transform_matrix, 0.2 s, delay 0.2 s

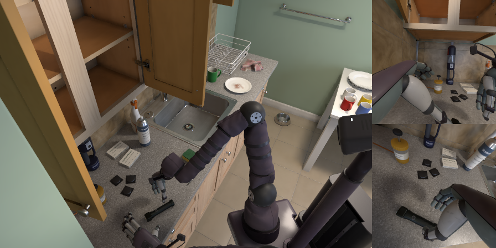R 476 -353 1009, 7 36 -93, 31 -89 -33, 57, tips 15 6 139, 21 78 141, 4 78 141, -12 79 136, -28 81 121. L 563 -212 1082, 4 -84 -54, -79 31 -53, 114, tips 15 24 137, 21 -109 141, 4 -109 140, -13 -110 136, -28 -111 118. Camera 528 279 2095, -19 -69 -70, -97 25 1
right matrix: 0.949 0.308 0.065 0.476 0.265 -0.893 0.364 -0.353 0.170 -0.328 -0.929 1.009; gripper: 0.057; thumb: 0.015 0.006 0.139; index: 0.021 0.078 0.141; middle: 0.004 0.078 0.141; ring: -0.012 0.079 0.136; little: -0.028 0.081 0.121
left matrix: -0.618 -0.786 0.038 0.563 -0.448 0.312 -0.838 -0.212 0.646 -0.535 -0.545 1.082; gripper: 0.114; thumb: 0.015 0.024 0.137; index: 0.021 -0.109 0.141; middle: 0.004 -0.109 0.140; ring: -0.013 -0.110 0.136; little: -0.028 -0.111 0.118

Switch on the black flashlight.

right matrix: 0.949 0.308 0.065 0.477 0.264 -0.893 0.365 -0.342 0.171 -0.329 -0.929 0.971; gripper: 0.045; thumb: 0.015 0.010 0.140; index: 0.021 0.073 0.140; middle: 0.004 0.076 0.141; ring: -0.012 0.073 0.136; little: -0.028 0.076 0.121
left matrix: -0.618 -0.785 0.038 0.563 -0.449 0.312 -0.838 -0.213 0.646 -0.535 -0.545 1.082
